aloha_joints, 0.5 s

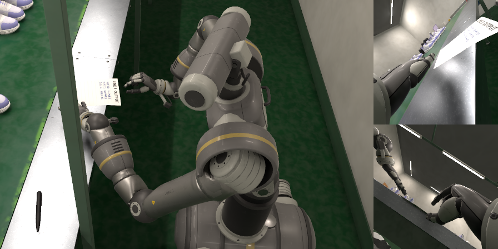R joints 48 78 -94 92 -103 -88 172, 503 -407 812, 93 25 -26, 26 6 96, 11, tips 15 22 105, 18 56 105, 5 37 62, -9 34 56, -18 33 50. L joints 60 -1 -54 83 19 -48 8, 653 -205 808, 27 -24 -93, -59 73 -36, 25, tips 47 -87 63, 23 -121 81, 4 -127 88, -15 -122 82, -33 -104 71. Torso joints 169. Camera 360 800 1910, -6 -69 -73, -99 -2 11
[1.051, -0.022, -0.949, 1.450, 0.334, -0.831, 0.139, 0.31, 0.047, -0.087, 0.063, 0.023, -0.121, 0.081, 0.004, -0.127, 0.088, -0.015, -0.122, 0.082, -0.033, -0.104, 0.071, 0.843, 1.359, -1.634, 1.602, -1.798, -1.544, 3.000, 0.14, 0.015, 0.022, 0.105, 0.018, 0.056, 0.105, 0.005, 0.037, 0.062, -0.009, 0.034, 0.056, -0.018, 0.033, 0.050, 0.169]

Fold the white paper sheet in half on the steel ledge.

[1.069, -0.091, -1.039, 1.348, 0.158, -0.793, 0.364, 0.31, 0.047, -0.087, 0.063, 0.023, -0.121, 0.082, 0.004, -0.129, 0.085, -0.015, -0.122, 0.081, -0.033, -0.104, 0.071, 0.855, 1.331, -1.621, 1.608, -1.766, -1.517, 2.959, 0.08, 0.013, 0.028, 0.103, 0.013, 0.055, 0.104, 0.005, 0.037, 0.063, -0.009, 0.034, 0.056, -0.018, 0.033, 0.051, 0.168]
